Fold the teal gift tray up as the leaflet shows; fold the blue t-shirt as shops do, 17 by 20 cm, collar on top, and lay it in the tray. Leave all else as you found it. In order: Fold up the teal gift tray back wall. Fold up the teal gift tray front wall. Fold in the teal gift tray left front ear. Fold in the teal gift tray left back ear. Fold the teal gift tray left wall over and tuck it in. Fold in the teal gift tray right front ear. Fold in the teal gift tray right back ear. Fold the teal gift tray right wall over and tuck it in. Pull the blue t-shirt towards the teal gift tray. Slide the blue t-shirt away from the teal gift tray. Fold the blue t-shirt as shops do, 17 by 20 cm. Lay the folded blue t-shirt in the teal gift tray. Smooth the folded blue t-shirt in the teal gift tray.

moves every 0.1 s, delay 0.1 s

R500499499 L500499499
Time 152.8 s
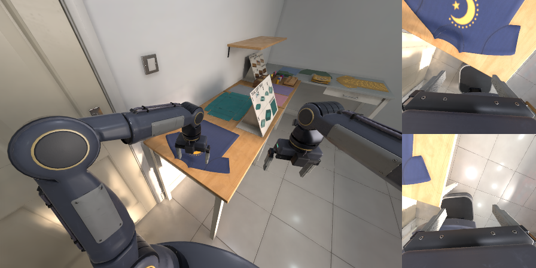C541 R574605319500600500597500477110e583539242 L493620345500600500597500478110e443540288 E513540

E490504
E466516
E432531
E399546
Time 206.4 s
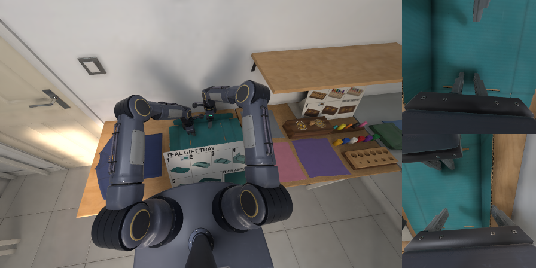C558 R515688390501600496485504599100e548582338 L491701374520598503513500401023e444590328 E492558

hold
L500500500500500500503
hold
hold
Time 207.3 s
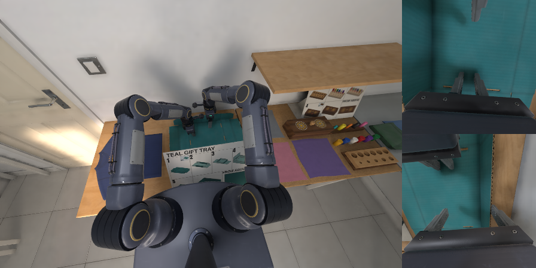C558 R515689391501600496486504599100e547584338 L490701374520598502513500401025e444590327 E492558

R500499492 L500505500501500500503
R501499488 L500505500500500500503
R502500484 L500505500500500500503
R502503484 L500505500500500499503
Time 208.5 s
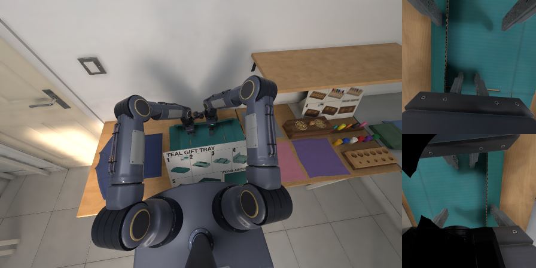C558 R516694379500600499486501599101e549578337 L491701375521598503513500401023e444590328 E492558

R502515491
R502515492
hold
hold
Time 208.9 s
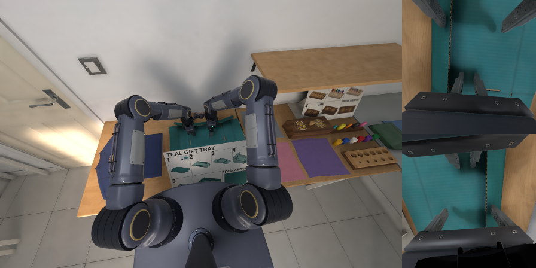C558 R516695379499600501486499599100e548578337 L491701375521598503513500401023e444590329 E492558

hold
hold
hold
hold
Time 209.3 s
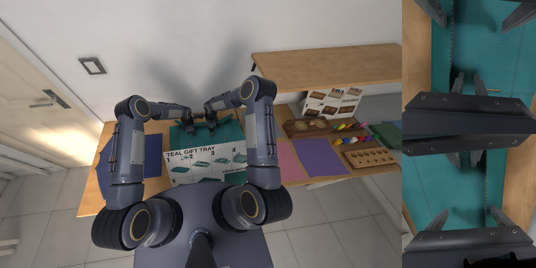C558 R516695379500600501486499599100e548578337 L491701375521598503513500401023e444590329 E492558

hold
hold
R500502499
R499494503
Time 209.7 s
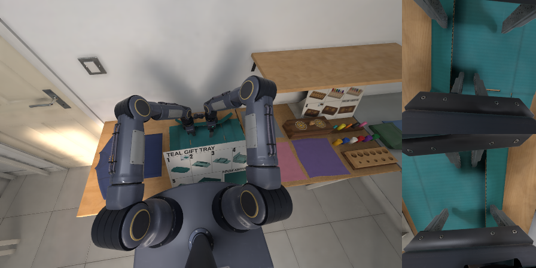C558 R516695378500600500486500599100e548578337 L491701375521598503513500401023e444590328 E492558

R499489507
R499487510
R498488514
R497490516
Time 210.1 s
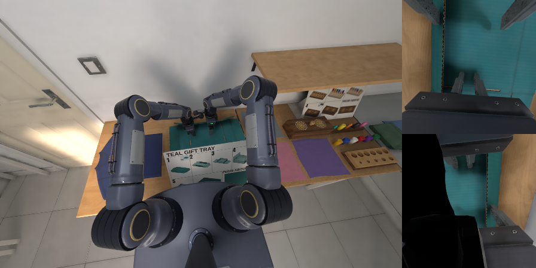C558 R516691382500600497486503599100e549579337 L491701375521598503513500401023e444590328 E492558

R497493517
R497495519
R496497524
R496499526
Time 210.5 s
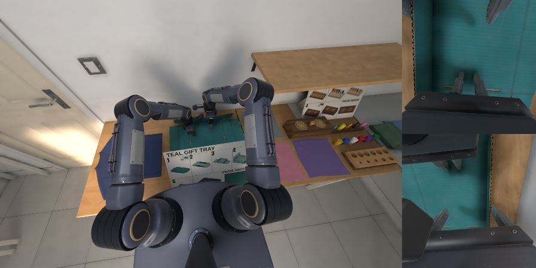C558 R515688391501600496486504599100e547584339 L491701375521598503513500401023e444590328 E492558

R497500517
hold
hold
hold
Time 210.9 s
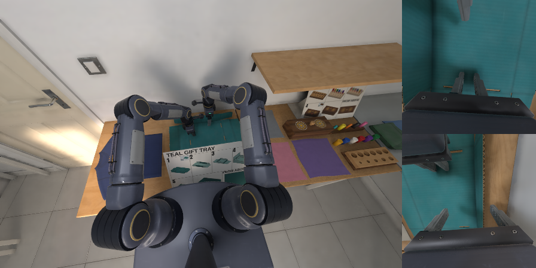C558 R514688396500600496486504599100e545587340 L491701375521598503513500401023e444590328 E492558

R501489498
R502479494500500500505 L500505500500500500536
R503483477
R505494458500500500504 L500505500500500500540
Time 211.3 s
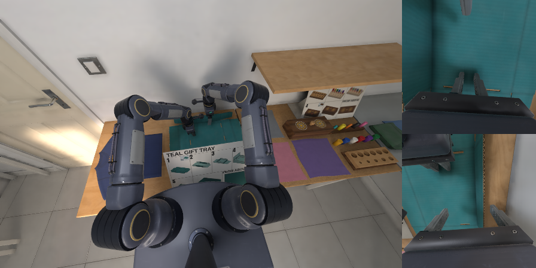C558 R514683394500600496486504599100e547581338 L491701375520598502513500401023e444590328 E492558

R506499448 L500505500501500500540
R505500449 L499506500501500500540
R506505453501500500500 L499506498500500500540
R507510458503501500500 L500506495499500500539
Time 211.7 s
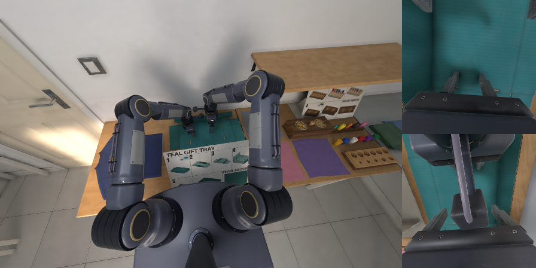C558 R516683373500600497486503599104e551568331 L490701376520598503514500401061e444590328 E492558

R506512461504501501500 L500505495
R506512462503500501504
R505511464503500500500
R504511467503500500500
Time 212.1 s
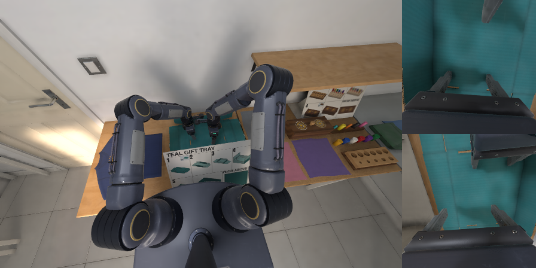C558 R519688357499600502486498599104e548562327 L490701375520598503514500401094e444590328 E492558

R502514477
R501519486501500500500
R499521492
R499520493
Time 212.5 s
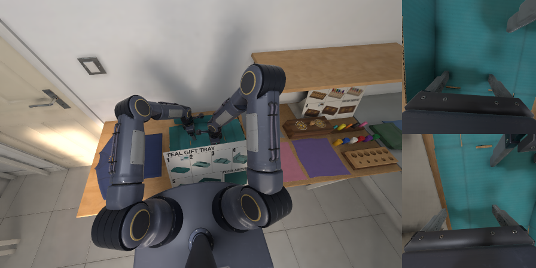C558 R520695349499600505486495599108e540564328 L490701375520598503514500401094e444590328 E492558

R500512496
R500505498
hold
hold
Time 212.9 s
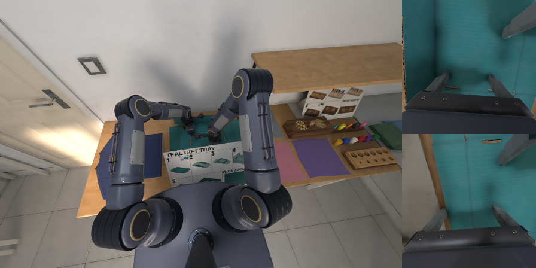C558 R520699348499600505486495599108e538566329 L490701375520598503514500401094e444590328 E492558

R499499500 L499505500
R498500501 L499506502
R499501502 L498505505
R499501503 L498505507
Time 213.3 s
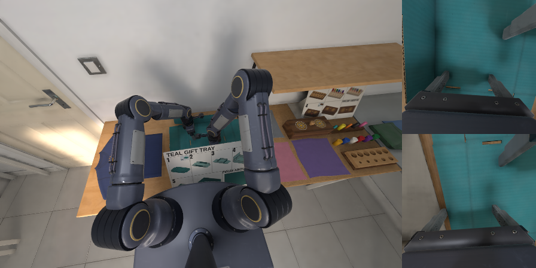C558 R519700348500600505486495599108e538566330 L490701377520598503514500401095e444591328 E492558

R499500502 L498505506
R498500501 L499505505
R498500502 L499505505
R498501502 L499505505
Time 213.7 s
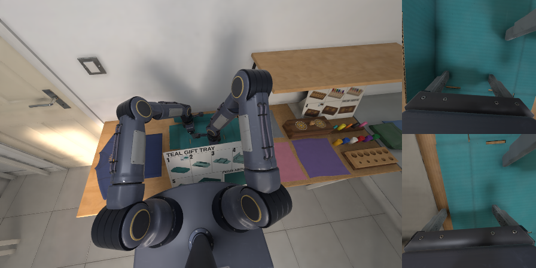C558 R519700349500600505486495599108e538567330 L490701379520598503514500401095e444593329 E492558

R499502501 L498505504
R499503500
R500504500
R500504500
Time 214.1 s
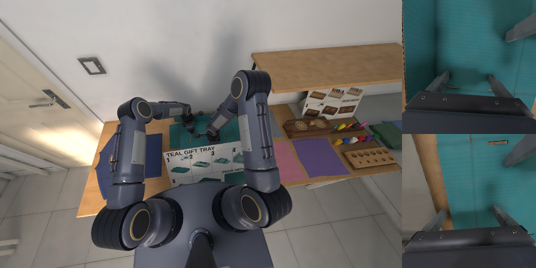C558 R518701350500600505486495599108e538568331 L490701380520598503514500401095e444593329 E492558

R500502500
hold
L499505500
hold
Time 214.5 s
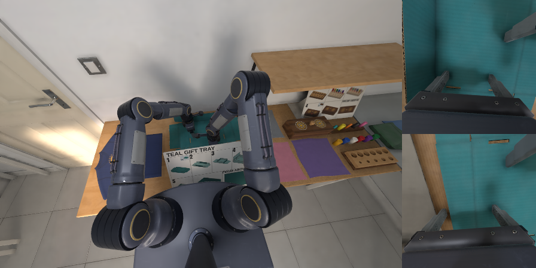C558 R518702350500600504486496599108e538569331 L490701380520598503514500401095e444593329 E492558

hold
R499500503
R499500506
R499500507
R499500506
R499500504
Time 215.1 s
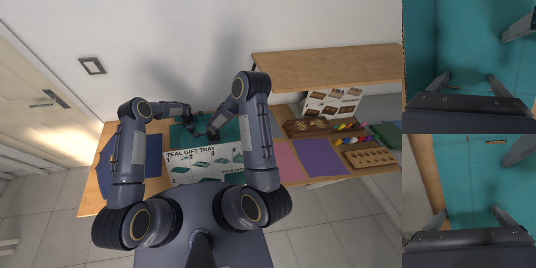C558 R518702352500600504486496599109e539570332 L490701380520598503514500401095e444594329 E492558

R498500504
R498498503
R498495503
R498492502
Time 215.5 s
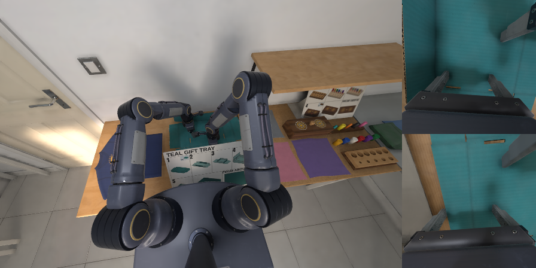C558 R518701353500600504486496599109e540570332 L490701381520598503514500401095e444594329 E492558

R498489502
R498489503
R499489503
R500490502
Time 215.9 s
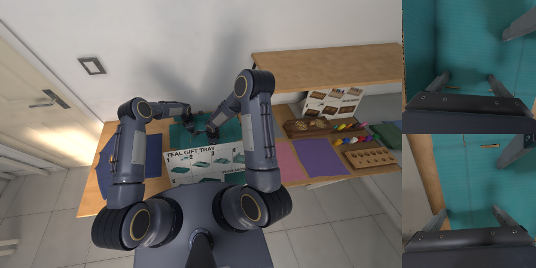C558 R517698354500600505486495599108e541567330 L490701381520598503514500401095e444594329 E492558

R499490503
R499491504
R500491505
R501491505
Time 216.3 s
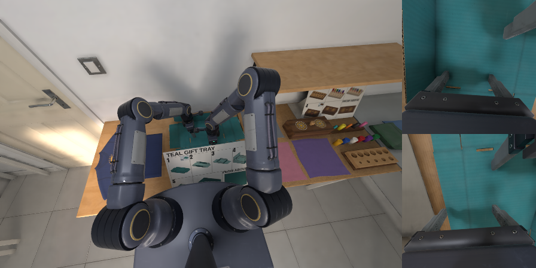C558 R517694355500600505486495599108e544565329 L490701381520598503514500401095e444594329 E492558

R500492504
R500495502
hold
hold
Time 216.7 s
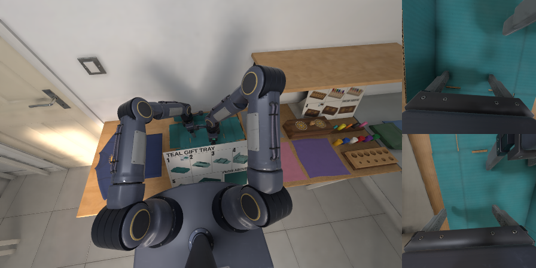C558 R517691357499600505487495599108e545564328 L490701381520598503514500401095e444594329 E492558

hold
R500507494
R500514488 L500506497
R500517485
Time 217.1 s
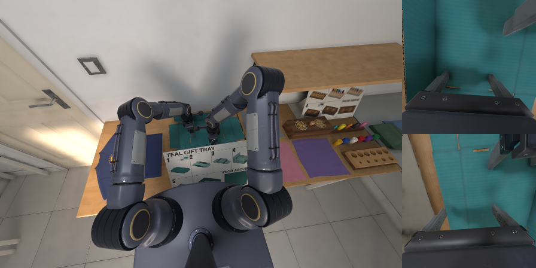C558 R517694355500600505486495599108e543565329 L490701381520598503514500401095e444594329 E492558

R501516486
R500512492
R500510497
R499508501
